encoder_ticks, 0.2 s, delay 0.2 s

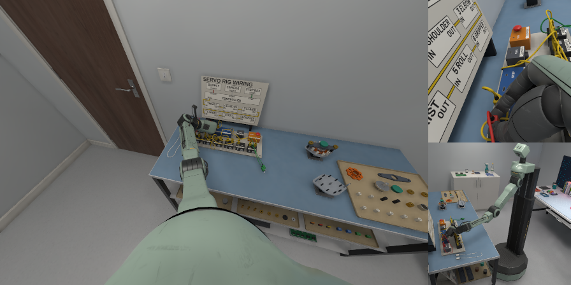R joints -6 46 45 -51 -78 147, 857 -101 79, 70 -24 -67, -44 -89 -14, 0, tips 17 42 149, 23 67 151, 8 54 76, -13 51 67. Torso joints 621. Base. Head -8 50. Camera 106 -10 777, 64 -9 -76, -13 -99 0
1978,2575,2563,1472,1156,3719,0,17,42,149,23,67,151,8,54,76,-13,51,67,621,0,0,2048,1961,2614

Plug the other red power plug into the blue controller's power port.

1978,2578,2552,1472,1160,3724,0,22,62,143,25,49,144,8,54,76,-13,51,67,621,0,0,2048,1963,2615
